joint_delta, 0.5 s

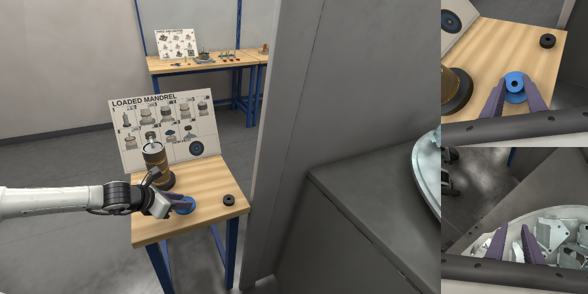R joints 95 69 -74 95 -83 96 -57, 490 -373 301, 20 16 -97, 98 -10 18, 29. L joints 28 74 -61 108 -146 25 41, 510 344 27, 67 -20 -71, -29 -96 0, 36. Torso joints 405. Base. Camera 150 37 590, 73 34 -59, 42 -91 0

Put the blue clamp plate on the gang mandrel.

R500501500500500500500500 L552575562616571625543488 B500500500
